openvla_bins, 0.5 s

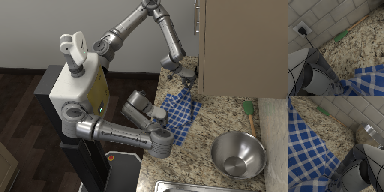R 101 151 1661, 14 67 73, 96 9 -27, 0, tips 17 39 135, 17 59 136, 7 47 74, -11 44 66. L 267 -50 1763, 13 66 74, -99 5 13, 0, tips 17 -40 136, 18 -56 136, 7 -48 68, -11 -47 60. Camera 1409, -13 -66 -74

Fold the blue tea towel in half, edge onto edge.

176 133 150 128 128 128 0 128 128 128 128 128 128 128 128 129 128 128 129 128 128 128 128 128 128 1 128 128 128 128 128 128 128 128 128 128 128 128
